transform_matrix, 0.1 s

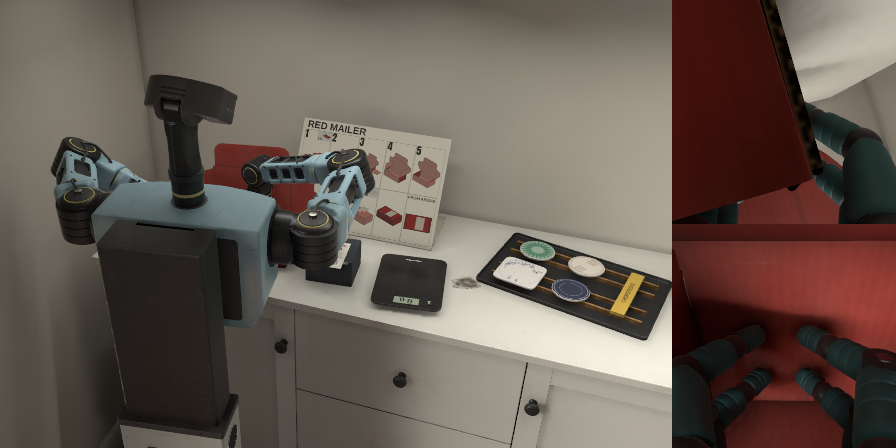R 486 -14 16, 0 -1 -100, -4 100 -1, 22, tips 19 -21 130, 19 17 129, -19 17 129, -19 -18 130. L 488 136 69, 84 16 -51, -2 96 28, 5, tips 20 9 131, 19 -13 129, -19 -2 127, -19 13 128. Base. Camera -1089 -471 1056, 85 14 -51, 17 -99 1
right matrix: -0.999 -0.043 0.005 0.486 -0.043 0.999 -0.014 -0.014 -0.004 -0.014 -1.000 0.016; gripper: 0.022; thumb: 0.019 -0.021 0.130; index: 0.019 0.017 0.129; middle: -0.019 0.017 0.129; ring: -0.019 -0.018 0.130
left matrix: -0.535 -0.020 0.844 0.488 0.225 0.960 0.165 0.136 -0.814 0.278 -0.510 0.069; gripper: 0.005; thumb: 0.020 0.009 0.131; index: 0.019 -0.013 0.129; middle: -0.019 -0.002 0.127; ring: -0.019 0.013 0.128
base: 0.000 0.000 0.000

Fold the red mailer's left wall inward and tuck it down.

right matrix: -0.999 -0.041 0.004 0.486 -0.041 0.999 -0.005 -0.014 -0.004 -0.005 -1.000 0.002; gripper: 0.028; thumb: 0.019 -0.022 0.131; index: 0.019 0.022 0.131; middle: -0.019 0.021 0.131; ring: -0.019 -0.021 0.131
left matrix: -0.536 -0.037 0.843 0.490 0.199 0.965 0.170 0.134 -0.820 0.259 -0.510 0.072; gripper: 0.000; thumb: 0.019 0.002 0.128; index: 0.019 -0.006 0.126; middle: -0.019 -0.001 0.126; ring: -0.019 0.010 0.127
